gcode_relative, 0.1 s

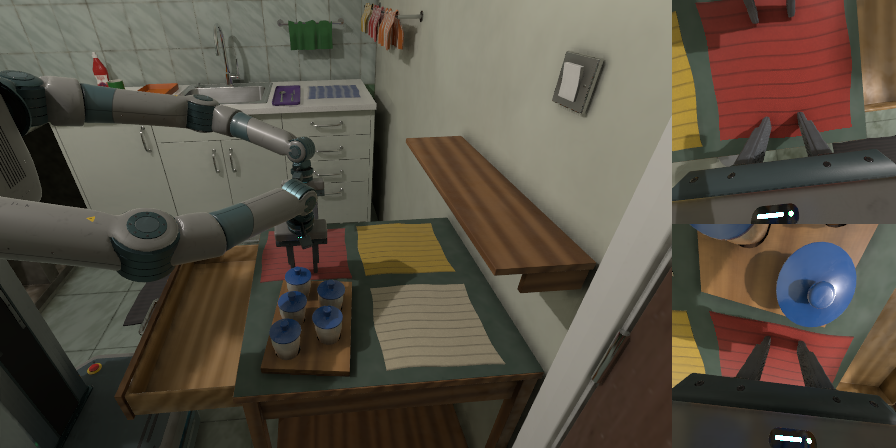R 725 86 776, -1 20 -98, -100 -1 0, 50. L 731 274 776, 0 -21 -98, -100 -1 0, 50. Base. Camera 764 -714 1437, 5 84 -54, 100 -8 -2

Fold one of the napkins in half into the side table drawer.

T1 G91 G1 X0.0 Y0.3 Z-0.9
T2 G91 G1 X0.1 Y-0.4 Z-1.1
